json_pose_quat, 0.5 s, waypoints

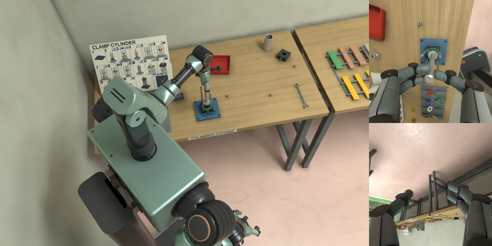R 284 -207 946, 51 12 -85, -23 97 0, 70, tips 0 -44 145, 12 43 147, -12 43 147. L 574 378 1060, 8 5 -100, -52 -85 -8, 5, tips 0 13 130, 12 -7 130, -12 -11 131. Base. Camera -69 -425 2317, 28 47 -84, 77 -63 -9
{"right": {"position": [0.284, -0.207, 0.946], "rotation": [0.273, -0.111, 0.955, 0.030], "gripper": 0.070, "thumb": [0.000, -0.044, 0.145], "index": [0.012, 0.043, 0.147], "middle": [-0.012, 0.043, 0.147]}, "left": {"position": [0.574, 0.378, 1.060], "rotation": [0.034, -0.962, 0.270, -0.034], "gripper": 0.005, "thumb": [0.000, 0.013, 0.130], "index": [0.012, -0.007, 0.130], "middle": [-0.012, -0.011, 0.131]}, "base": [0.000, 0.000, 0.000]}

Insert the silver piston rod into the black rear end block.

{"right": {"thumb": [0.000, -0.043, 0.145]}, "left": {"position": [0.572, 0.380, 1.059], "gripper": 0.000, "thumb": [0.000, 0.003, 0.123], "index": [0.012, -0.002, 0.128], "middle": [-0.012, 0.004, 0.119]}}
